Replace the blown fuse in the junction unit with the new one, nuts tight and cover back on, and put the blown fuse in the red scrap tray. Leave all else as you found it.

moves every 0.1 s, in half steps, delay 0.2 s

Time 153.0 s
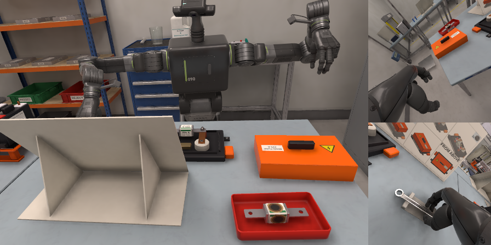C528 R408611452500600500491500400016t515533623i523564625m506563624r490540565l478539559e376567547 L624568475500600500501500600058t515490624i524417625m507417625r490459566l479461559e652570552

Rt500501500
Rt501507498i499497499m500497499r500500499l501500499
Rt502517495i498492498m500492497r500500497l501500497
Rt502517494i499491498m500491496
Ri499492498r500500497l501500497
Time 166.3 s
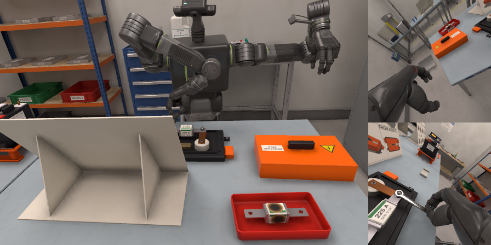C528 R487601458483598492403484517000t516551618i523558624m506557624r490543556l478542551e456523476 L624568475500600500501500600058t515490624i524417625m507417625r490459566l479461559e652570552

R496498499i501502501r500498506l501498506
Rr500499504
Ri500501501r500500502l500500502
R498500500
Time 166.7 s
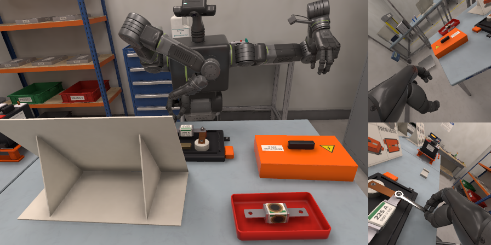C528 R487601457482598491403484517005t515538623i524558625m506557625r490540563l479539557e456522476 L624568474500600500501500600058t515490624i524417625m507417625r490459566l479461559e652570552

R498506500r500500502
R498512502r500500502l500500501
R498514502
R498516502
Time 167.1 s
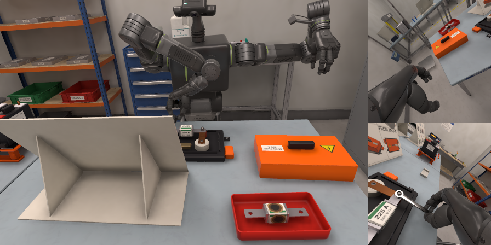C528 R487602457482598491403484517007t515536624i524559626m506558625r490540565l479539559e456523476 L624568474500600500501500600058t515490624i524417625m507417625r490459566l479461559e652570552

R498520500
R498522500m501501501
hold
Rm501502502
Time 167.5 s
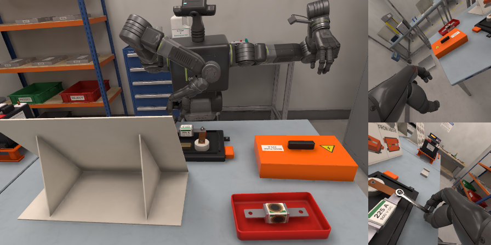C528 R487603457482598490403483517007t515536624i524558625m506557624r490540566l478539560e456524475 L624568475500600500501500600058t515490624i524417625m507417625r490459566l479461559e652570552

Rm500502503
hold
R498500498500500500500
Ri500501500m500503504
hold
Rm500504503
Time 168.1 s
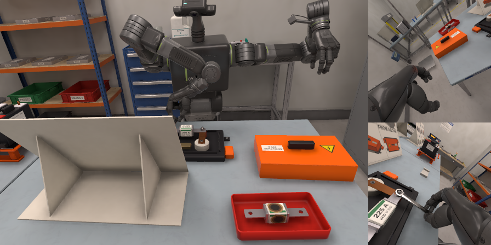C528 R487603458481598490403483517007t515536624i524558625m506557624r490540566l478539560e456524475 L624569475500600500501500600058t515490624i524417625m507417625r490459566l479461559e652570552

hold
R498500500500500500500
hold
Rm500505502
Ri500499500
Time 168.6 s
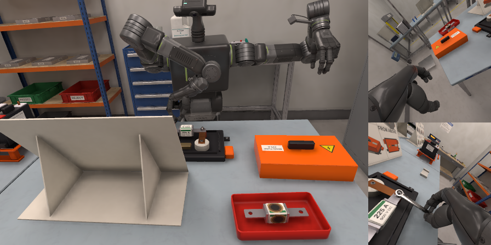C528 R487603458481598490403483517007t515536624i524559625m506557625r490540566l478539560e457524475 L624568475500600500501500600058t515490624i524417625m507417625r490459566l479461559e652570552

R498498500
hold
hold
Rm500500499
Rm500497498
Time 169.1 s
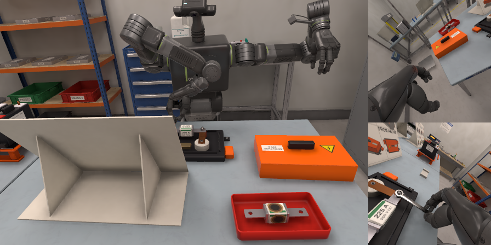C528 R487603457481598490403482517009t515536624i524558625m506561627r490540566l478539560e457523475 L624568474500600500501500600058t515490624i524417625m507417625r490459566l479461559e652570552

hold
Rt500495500i500506500m500503499
Rt500489500i500513500m500509499
Rt500489500m500512499
Rt500492500m500507500
